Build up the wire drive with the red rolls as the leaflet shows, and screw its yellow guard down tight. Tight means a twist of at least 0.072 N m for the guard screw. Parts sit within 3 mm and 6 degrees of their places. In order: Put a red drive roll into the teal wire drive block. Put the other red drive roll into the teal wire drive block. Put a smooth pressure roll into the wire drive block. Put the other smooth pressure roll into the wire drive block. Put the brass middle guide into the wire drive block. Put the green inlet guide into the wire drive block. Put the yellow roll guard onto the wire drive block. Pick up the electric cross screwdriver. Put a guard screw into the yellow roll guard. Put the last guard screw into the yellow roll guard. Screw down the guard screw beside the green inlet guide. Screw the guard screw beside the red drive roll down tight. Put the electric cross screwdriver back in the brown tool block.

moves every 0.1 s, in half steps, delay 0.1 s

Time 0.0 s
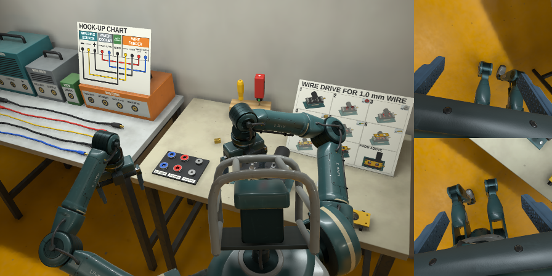C540 R515698441500600502592499539110e579677459 L419710441499600499592501540110e395688377

hold
B501501497
B504503489
B509506477
B514510465
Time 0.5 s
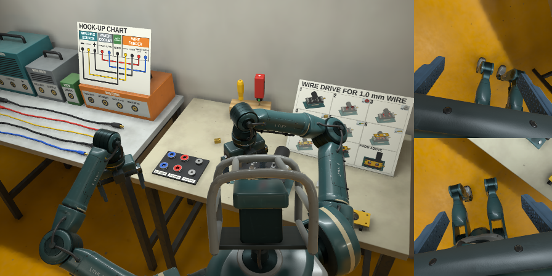C540 R516698442500600502593499536110e581677459 L420710445499600499593501537110e394688383

B519513455
B523515445
B526517436
B528518431
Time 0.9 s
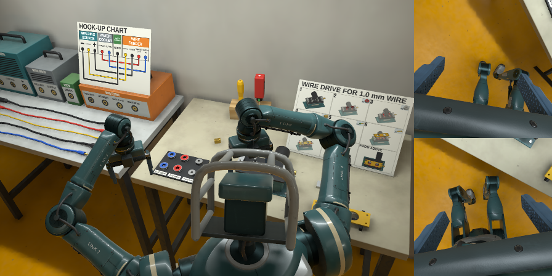C540 R520698448501600502598499521110e587677454 L426710466499600499598501522110e391688408

B531520425
B533521421
B534522418
B534521418
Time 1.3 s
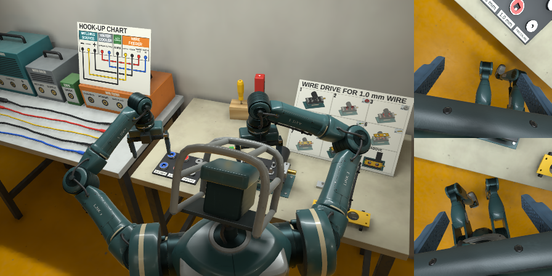C540 R529698455501600502600499498110e595677446 L441710494499600499600501499110e394688446

B532520422
B531519425
B529518430
B527517435
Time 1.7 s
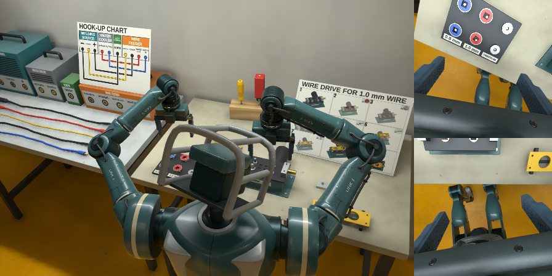C540 R539698460501600501597499476110e601677436 L462710517499600499597501477110e405688480

B523516443
B518513453
B514510463
B510507475
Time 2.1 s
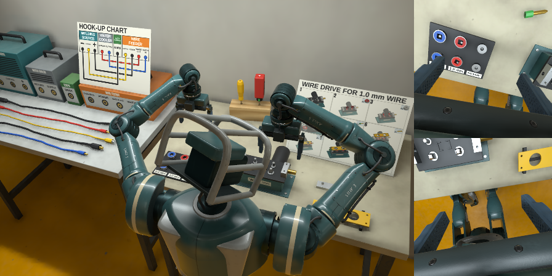C540 R545698462502600501593499462110e604677429 L478710530498600500593501463110e416688501

B506504486
hold
hold
hold
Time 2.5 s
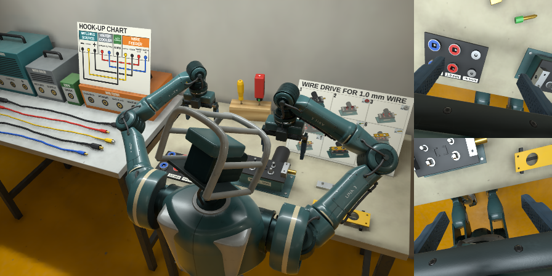C540 R547698462502600501592499460110e604677428 L481710531498600500592501461110e418688505

hold
hold
R508506498500506500500 L495504497
R519512494500514500496e515496474 L490510494500502500493e484498493
R528518490500524500500e523492456 L484518491500504500500e473494490
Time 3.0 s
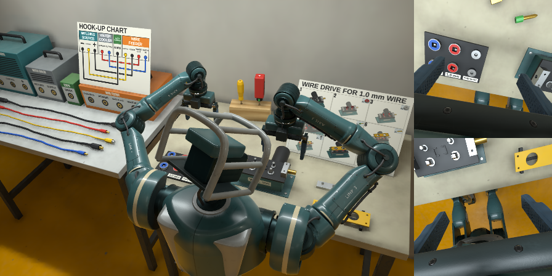C540 R548699462502600501590499457109e606677426 L480710531499600500592501461109e417688504

R533522484500530500500e525490447 L481520488500506500494e466492487
R538526485500532500500e525494445 L479522488500506500500e466490487
R540526487500534500495e523494446 L479526488500506500495e468492485
R540526487500534500500e521496446 L477526489500506500500e468494485
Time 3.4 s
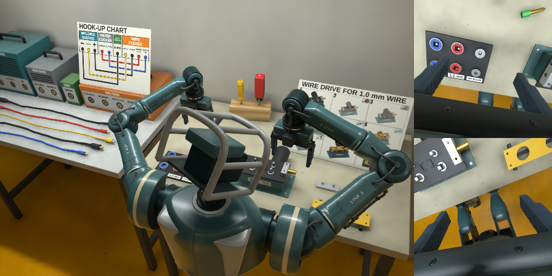C540 R555704459502600501579499439102e611675415 L476715529498600500590501457095e410686501

R538526487500534500497e517498449 L477526489500506500495e468494485
R538526487500532500500e517506455 L479524488500506500500e472502486
R540526487500532500500 L479526488500506500496e473508488
R540526485500534500500 L479524488e473514490
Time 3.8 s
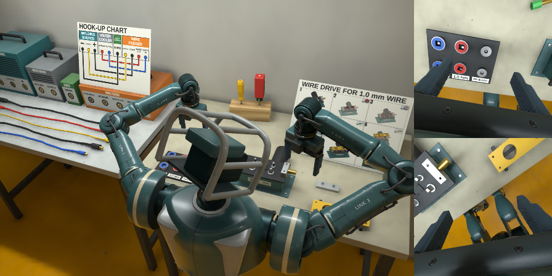C540 R563709457502600500562499422098e615676405 L471720526498600500588502453085e403686498

R538528485500534500495 L477524487498504500495
R538528485500534500500 L479524486498506500500
R538526487500532498500 L479526488500506500496
R540526487500532498500 L479526486500506500500
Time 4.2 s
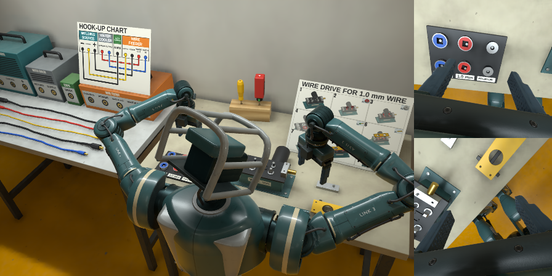C540 R571715454502600500541499409093e618681397 L467726524498600500586501450076e398690496

R538524485500532500495 L477526487500506500495
R538524485500534500500 L477526489500506500500
R538524485500534500497 L479526490500506500495
R538526487500532500500 L479526488500506500500
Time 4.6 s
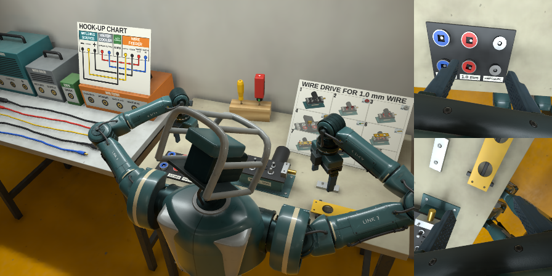C540 R579720451502600499518499402085e620686390 L462731521499600500584501446067e393693493

R540526487500532500500 L479526486500504500496
R540526487500534498500 L479526486500504500500
R540526487500534498495 L479526488500506500495
R538526487500532500500 L479526490498506500500
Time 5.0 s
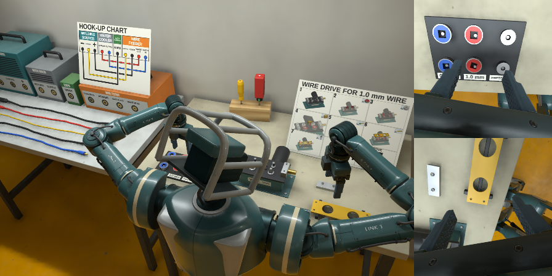C540 R588726448502600499493499400081e621691383 L458737518499600500582501443058e388696490

R538526487500532500497 L481524490498506500496
R538526487500534500500 L479524488500506500500
R536526486500532500500 L479524488500506500497
R530522489500526500500 L483520489500504500500
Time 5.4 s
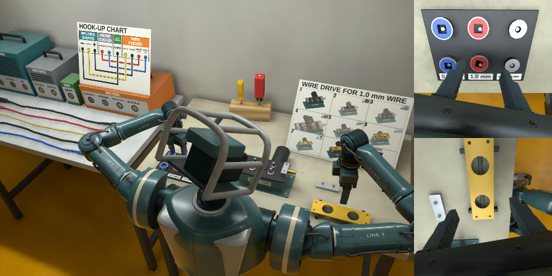C540 R596732446501600498470499405077e621695376 L453742516499600500580501439050e384698486

R523516493500518500500 L488516490
R514508497500510498500
L498502498
R500500500500500500500
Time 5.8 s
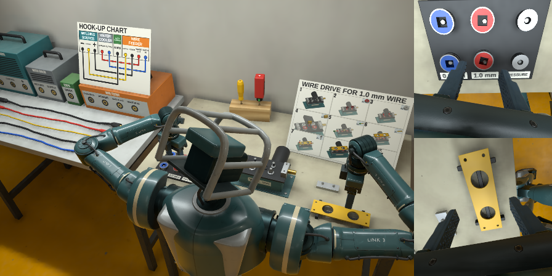C540 R600734444501600498459499409077e621697374 L451745515499600500579501438050e382699485

hold
L500502500500502500500
L500512500
L498526500500502500497
L500542500
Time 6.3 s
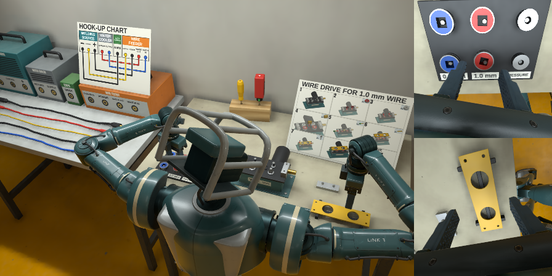C540 R600734444501600498459499409077e621697374 L451746515499600500578501438050e382700484

L502552498500502500497
L502546498
L500532500
L500516500
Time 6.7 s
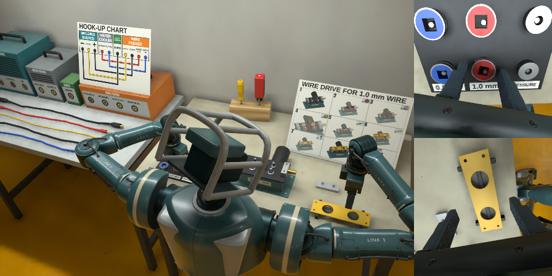C540 R600734444501600498459499409077e621697374 L451756514498600500577501437046e382702484

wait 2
L500500500
hold
L502500498
L502500498500500500482
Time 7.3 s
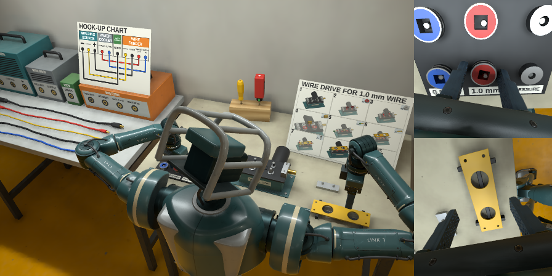C540 R600734444501600498459499409077e621697374 L451757514499600500577501437046e382702484

hold
hold
hold
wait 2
L500482500500500500490
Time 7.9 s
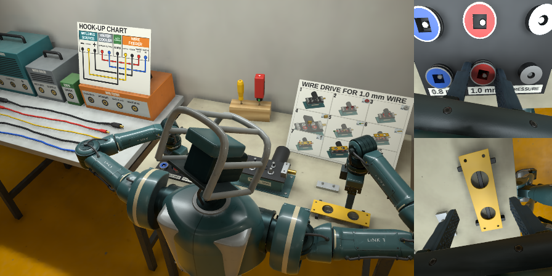C540 R600734444501600498459499409077e621697374 L451757514499600500577501437036e382702484

L504460499
L518440496500498500500e513476512
L535432490500496500500
L557436487500492500500
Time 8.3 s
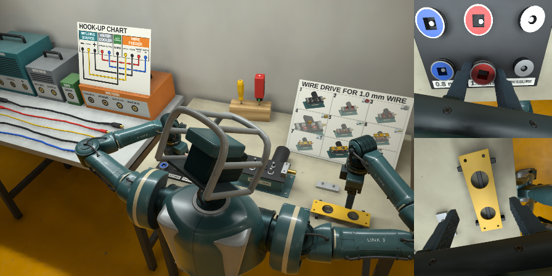C540 R600734444501600498459499409077e621697374 L454748514499600500578501437036e384698487

L572448484500490500500
L580454482500490500500
L582454480500490500500
L581460478500490500500e570464538
